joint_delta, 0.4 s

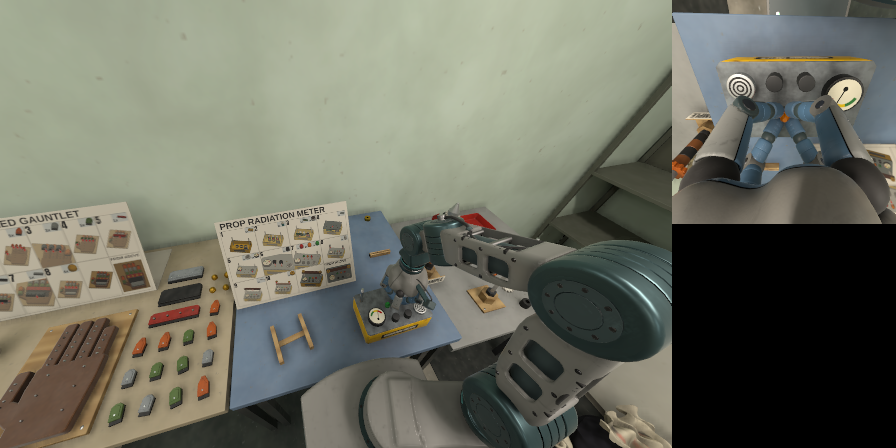R joints 106 -112 3 126 0 51 -40, 307 -130 102, 0 0 -100, 70 72 0, 10, tips 0 -13 157, 15 0 157, 0 16 157, -15 0 157. Torso joints 590. Base. Camera 20 142 724, 71 -19 -68, -25 -97 0

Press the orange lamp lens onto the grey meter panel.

R499503515514500470499490t500506497i490500495m500491495r510500495 B500500500
